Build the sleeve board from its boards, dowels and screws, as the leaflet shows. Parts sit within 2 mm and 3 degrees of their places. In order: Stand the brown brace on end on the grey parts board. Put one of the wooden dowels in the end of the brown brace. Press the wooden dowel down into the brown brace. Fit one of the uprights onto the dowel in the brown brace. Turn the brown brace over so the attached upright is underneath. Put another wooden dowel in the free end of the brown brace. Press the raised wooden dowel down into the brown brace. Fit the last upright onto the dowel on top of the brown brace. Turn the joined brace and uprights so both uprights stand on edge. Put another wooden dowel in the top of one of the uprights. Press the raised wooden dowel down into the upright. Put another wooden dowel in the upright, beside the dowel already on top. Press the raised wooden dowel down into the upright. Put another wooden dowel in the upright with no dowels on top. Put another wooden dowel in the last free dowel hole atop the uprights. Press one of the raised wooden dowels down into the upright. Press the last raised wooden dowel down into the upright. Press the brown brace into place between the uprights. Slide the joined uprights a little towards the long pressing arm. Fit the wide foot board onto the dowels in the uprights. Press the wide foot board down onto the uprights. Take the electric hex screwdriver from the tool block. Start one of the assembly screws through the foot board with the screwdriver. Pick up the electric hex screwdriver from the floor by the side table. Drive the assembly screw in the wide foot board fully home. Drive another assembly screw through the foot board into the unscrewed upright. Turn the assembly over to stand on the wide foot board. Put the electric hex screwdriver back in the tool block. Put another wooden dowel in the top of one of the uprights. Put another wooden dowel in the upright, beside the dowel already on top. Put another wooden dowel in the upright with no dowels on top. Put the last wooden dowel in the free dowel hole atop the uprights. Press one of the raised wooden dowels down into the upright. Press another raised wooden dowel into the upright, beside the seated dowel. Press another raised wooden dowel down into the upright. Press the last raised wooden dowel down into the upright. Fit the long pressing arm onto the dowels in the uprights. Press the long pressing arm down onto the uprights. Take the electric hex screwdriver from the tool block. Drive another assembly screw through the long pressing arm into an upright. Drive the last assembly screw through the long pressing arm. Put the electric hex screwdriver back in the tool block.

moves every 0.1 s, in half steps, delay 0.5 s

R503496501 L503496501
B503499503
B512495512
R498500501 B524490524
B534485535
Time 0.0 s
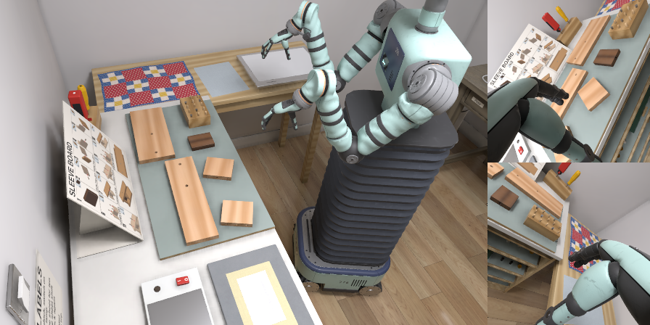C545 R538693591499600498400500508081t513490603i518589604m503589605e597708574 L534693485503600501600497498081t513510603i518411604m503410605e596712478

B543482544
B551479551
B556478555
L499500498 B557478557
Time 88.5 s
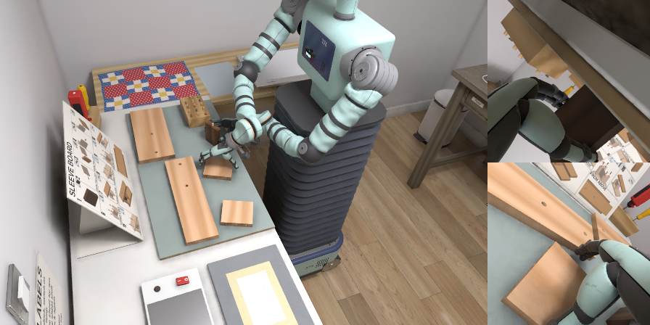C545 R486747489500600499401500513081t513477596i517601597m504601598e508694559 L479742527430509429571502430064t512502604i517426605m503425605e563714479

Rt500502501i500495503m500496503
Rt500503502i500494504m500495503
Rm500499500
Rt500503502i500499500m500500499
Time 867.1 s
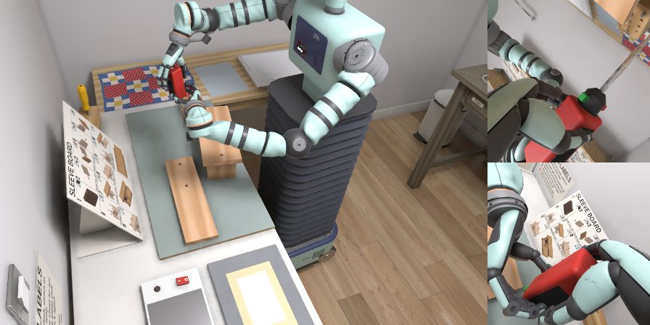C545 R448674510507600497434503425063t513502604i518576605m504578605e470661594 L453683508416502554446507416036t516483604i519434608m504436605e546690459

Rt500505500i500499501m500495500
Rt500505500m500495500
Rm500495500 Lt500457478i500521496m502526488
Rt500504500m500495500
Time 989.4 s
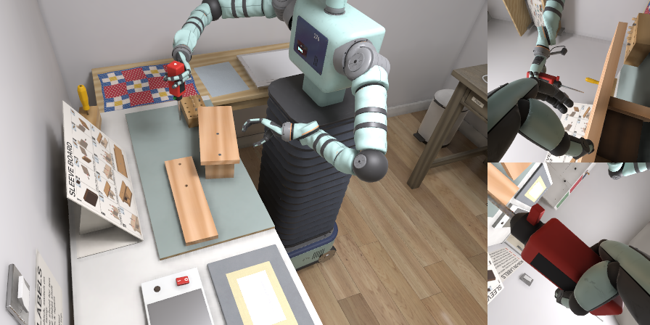C545 R442670508436513424576494435016t511527601i518569609m502543601e473660627 L514718501422560483559563449050t513492605i518429605m504429605e590682430

R447498540501524502500 L500518516469508514500e474510511
R447500540500526500500 L500520516469508514500
R448498538500526500500 L498520513469508514500
R450496537500526500500 L497522511469508514500
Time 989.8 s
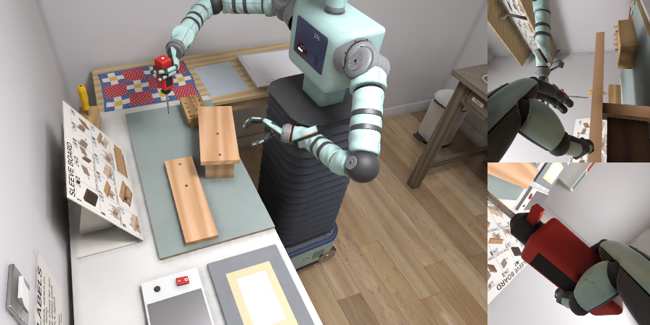C545 R429670518423513438562494422016t511527601i518569609m502543601e474656632 L513722505414545477547555431050t513492605i518429605m504429605e586686433

R450498537502524499500 L496524509469508511500
R453498535502524499500 L494526506468508509500
R458498531500522500500 L492526507468508509500
R466496525500518500500 L492524507468508509500
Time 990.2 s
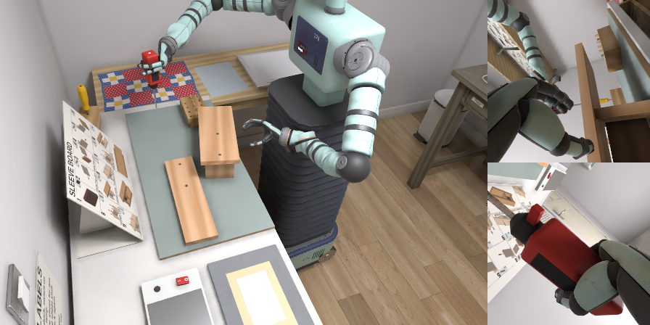C545 R416670527412513454546494411016t511528601i518569609m502543601e474654633 L513727508408529474536542417050t513492605i518429605m504429605e581688435

R477496516500512500500 L494520506473506509500e476500510
R487496510500506500500 L496516505479504508500
R498496504 L499512503484504505500
R503496501502502499500 L501506502489502502500
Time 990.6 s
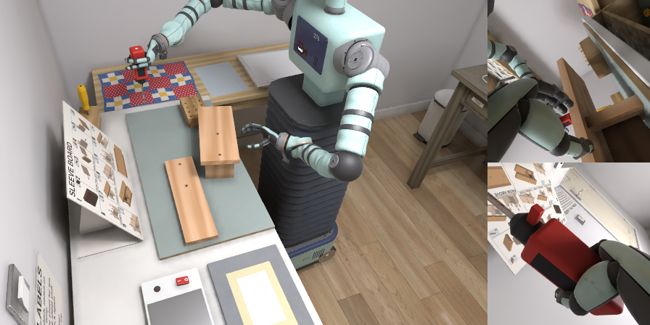C545 R403671536405513473527494404016t511528601i518569609m502543601e474652633 L510734510404512475527520406050t513492605i517429605m504429605e577690437

hold
hold
R503494501499500498500t509537478i499477497 L503498501
hold
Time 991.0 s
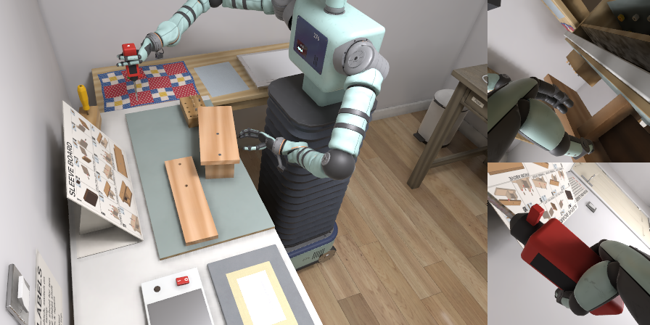C545 R399671539403513478521494403016t511528601i518569609m502543601e474652633 L509738510403502478522505403050t513492605i517429605m504429605e573690439

Li500501500
L500496500t501489499i500508500m500504500
L496496498t500499500i500502500m500501500
L492496498t500491499i500507500m500504500
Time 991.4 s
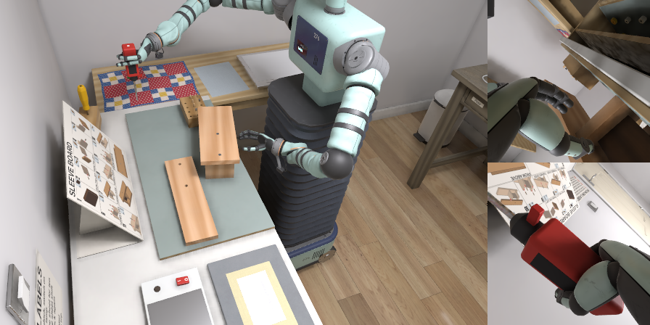C545 R399671539403513479521495402016t511528601i518568609m502543601e474651632 L509738510403501478522503403050t513492605i517429605m504429605e572690439

L487496498t499502500i500498500m500501500
L480496498t500502500
L476498498
L475498496t500502500
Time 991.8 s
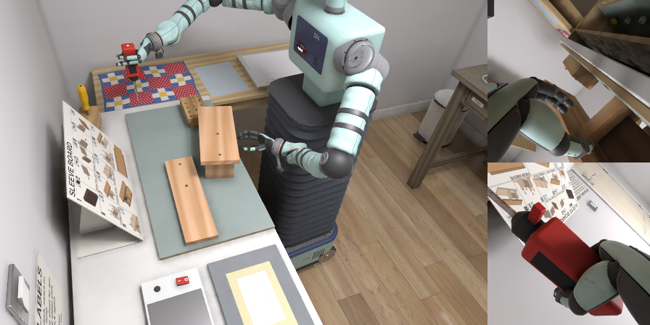C545 R399671539403514479521494402016t512527601i517569609m502543601e474651632 L508738510403501478522503403044t513488605i517433605m504431605e572690439

L472496496
L469496495
L471494494e475490505
L474494495
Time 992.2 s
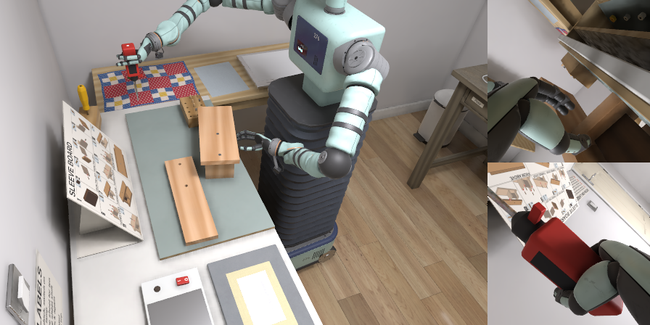C545 R399671539403514479521494402016t512527601i517569609m502543601e474651632 L504738510403501478522503403043t513488604i518433605m504432605e570690440

L476496498
L481496499
L487496498
L495496499
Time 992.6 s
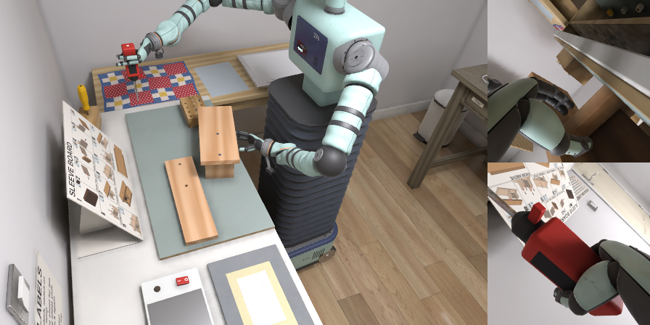C545 R399671539403514479521494402016t512527601i517569609m502543601e474651632 L496738509403501478522503403044t513489604i518432605m504432605e566688441

L499496498
hold
hold
hold
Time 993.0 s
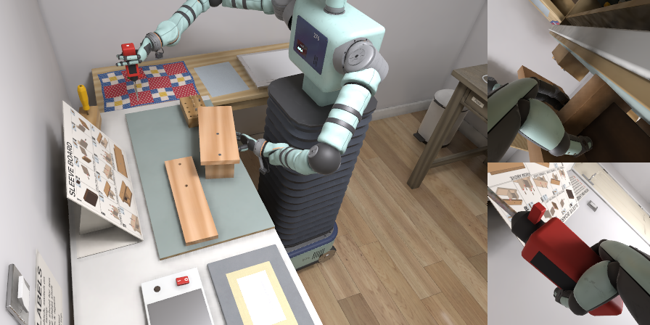C545 R399671539403514479521494402016t512527601i517569609m502543601e474651632 L492738508403501478522503403044t513489604i518432605m504432605e563688442

hold
hold
Rt506537478i499477497 L503498498
hold
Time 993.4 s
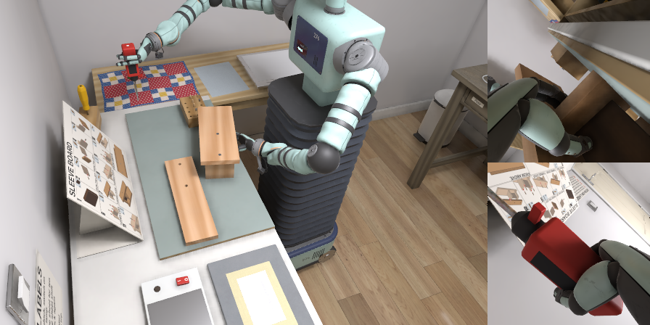C545 R399671539403514479521494402016t513527601i517569609m502543601e474651632 L491738508403501478522503403044t513489604i518432605m504432605e563687442

hold
Lt500498500i500502500m500502500
Lt500495500i500505500m500505500
hold
Lt500495500i500505500m500505500
Lt500496500i500504500m500505500
Lt500496500i500504500m500505500
Lt500496500i500504500m500505500
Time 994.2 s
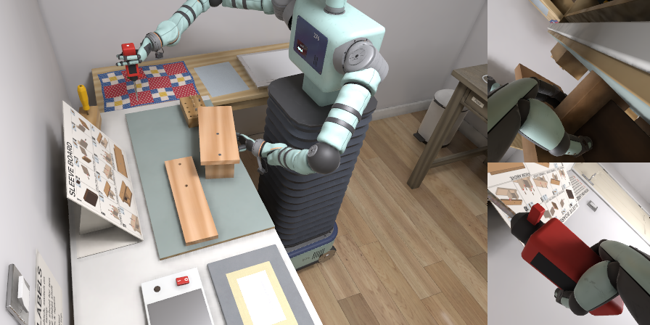C545 R399671539403514479521494402016t511527601i517569608m502543601e474651632 L491738508403501478522503403043t513488604i517433605m504433605e563687442

Lt500496500i500504500m500505500
Lt500496500i500504500m500505500
Lt500496500i500504500m499500500
L503496498t500495500i500499500m500499499
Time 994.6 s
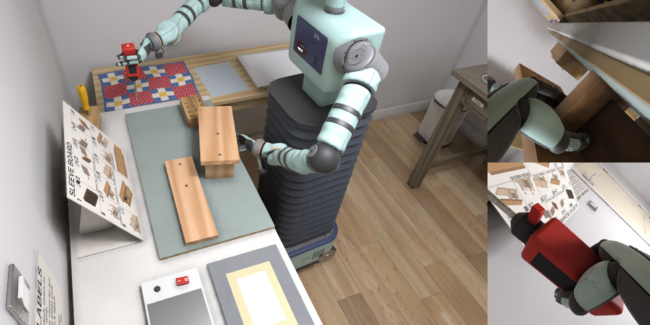C545 R399671539403514479521494402016t511527601i517569608m502543601e474651632 L491738508403501478522503403031t513483605i517439605m504440605e563687442

Li500499500
Lt500496500
Lt500495500
hold
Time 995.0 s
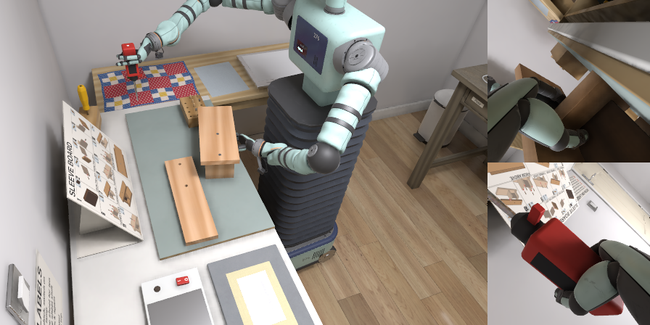C545 R399671539403514479521494402016t511527601i517569608m502543601e474651632 L491738508403501478522503403023t513479605i517443605m504443606e563687442

Lt500495500
Lt499496500
Lt500496499i500503500m500501500
Lt502477489i500516495m500508497
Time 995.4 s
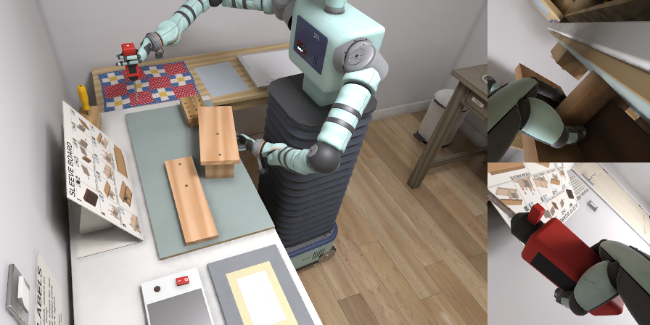C545 R399671539403514479521494402016t511527601i517569608m502543601e474651632 L491738508403501478522503403019t513473605i518442605m504442605e563687442

Lt506463476i499528488m500514494
Lt508458467i499532483m500517492
Lt507459469
Li498532483m501517493
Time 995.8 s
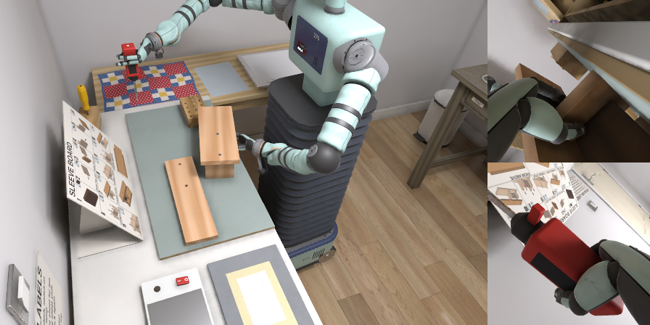C545 R399671539403514479521494402016t511527601i517569609m502543601e474651632 L491738508403501478522503403016t513470605i518442605m504441605e563687442

hold
Lt508459468
hold
hold
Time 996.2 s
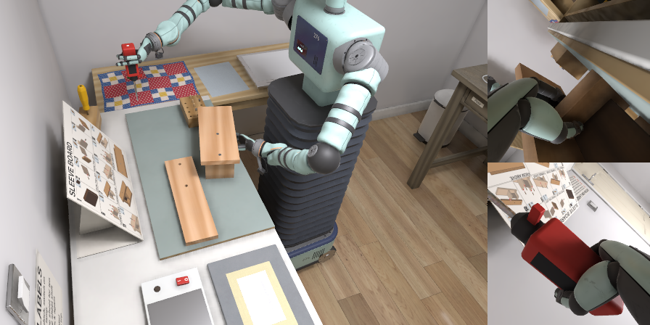C545 R398671539403514479521494402016t511527601i517569609m502543601e474651632 L491738507403501478522503403012t513467604i518444605m503443604e563687442

hold
L503498501500500500500
hold
hold
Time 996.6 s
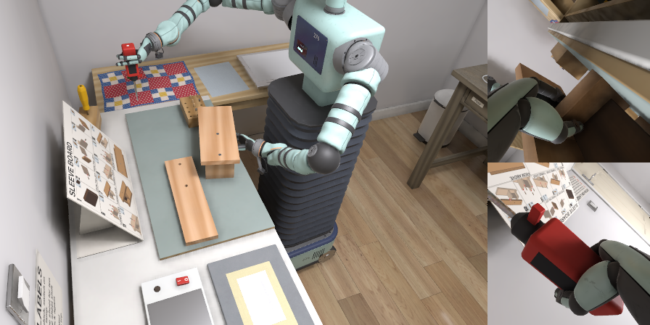C545 R399671539403514479521494402016t511527601i517569609m502543601e474651632 L491738508402501478522503403012t513468604i518444605m505443604e563687442

L503496501
L503492501
L503488501
L504482502
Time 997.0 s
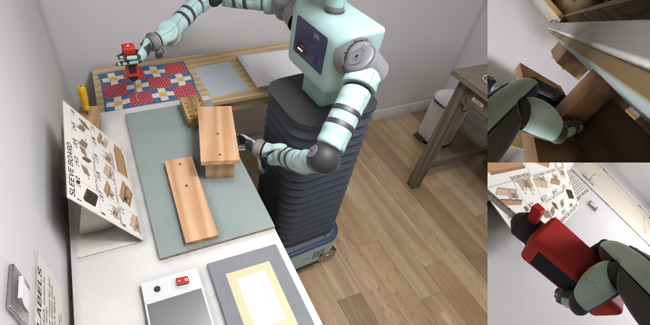C545 R399671539403514479521494402016t511528601i517568609m502543601e474651632 L491738508402501478522503402011t514467604i518444605m505443604e563687442

L505474501
L504470500
L503472501
L503478501
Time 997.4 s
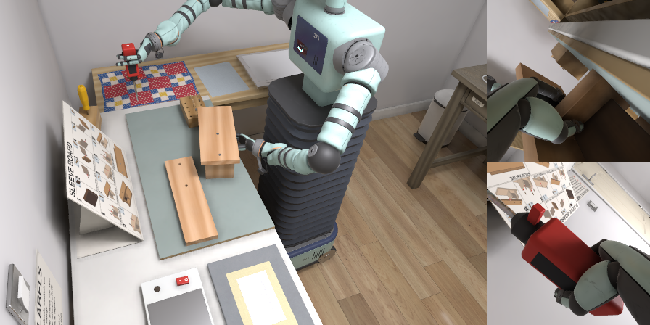C545 R398671539403514479521494402016t511528601i517568609m502543601e474651632 L491737507402502478522503402011t514467604i519444605m505443604e563687441

L502482499
L500486500
hold
L504494502
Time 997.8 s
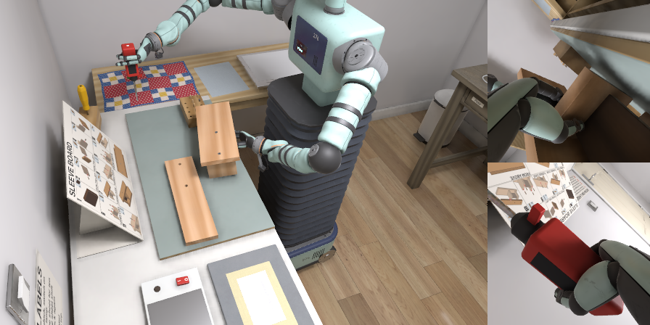C545 R398671539403514479521494402016t511528601i517568609m502543601e474651633 L491733508402502478522502402011t516467604i519444605m505444605e563684439

Lt503459469
hold
hold
hold
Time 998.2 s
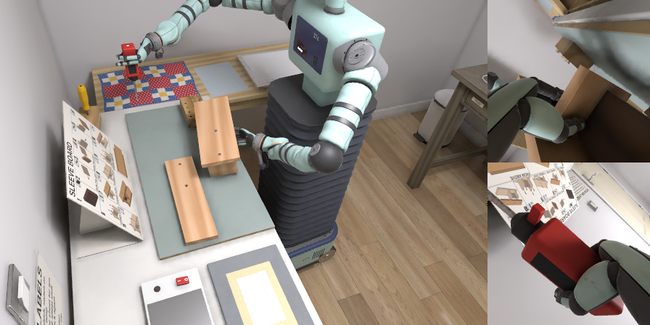C545 R398671539403514479521494402015t511528601i517568609m502543601e474651633 L491731507402502478522502403011t517467604i519443605m505444605e563683439

hold
hold
L503494501502500499500
L503494501501500495500
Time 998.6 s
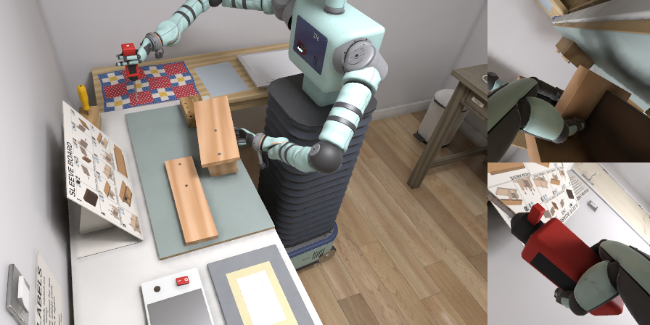C545 R399671539403514479521494402015t511528601i517568609m502543601e474651633 L491731508402502478522502403011t517467604i519444605m505444605e563684439

L503494501500500493500
L504494500502500492500t502459469
L504494500503500489500e490484494
L503494501502500487500
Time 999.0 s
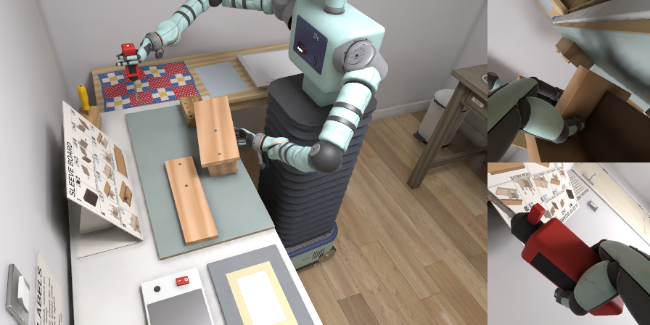C545 R398671539403514479521494402015t511528601i517568609m502543601e474651633 L491731508402502478522503403011t517467604i519444605m505444605e563683439

L503492501502500487500
L504492500503500489500
L504492500502500492500
L504492500502500496500
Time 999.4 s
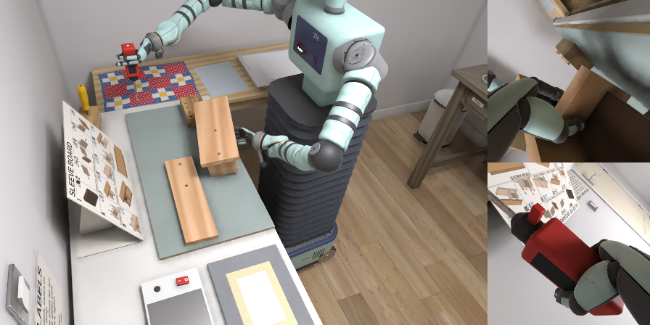C545 R398671539403514479521494402015t511528601i517568609m502543601e474651633 L491731508403511478522502403011t516467604i519444605m505444605e562681438

L504494500502500499500
L503494501502500499500
hold
hold
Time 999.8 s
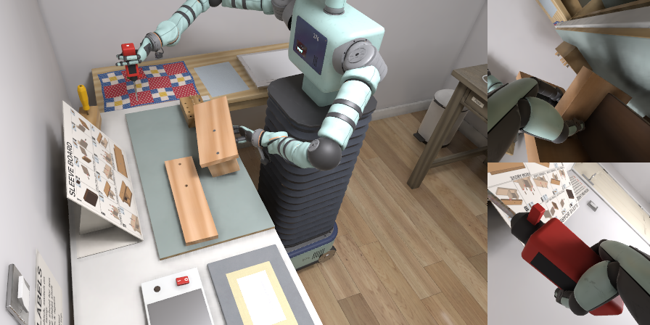C545 R398671539403514479521494402015t511528601i517568609m502543601e474651633 L491731508404519479522502402011t515467604i519444605m505444605e561678436

L504494500
hold
Le537532499
Lt503460470e574562503
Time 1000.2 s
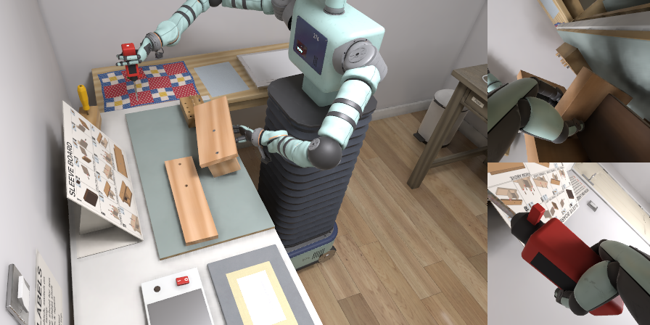C545 R398671539403514479521494402015t511528601i517568609m502543601e474651633 L491730508405521479522502402011t515467604i519444605m505444605e561677436

Le586572512
Le585574522
Le579572532
Le570564540
Le560556543
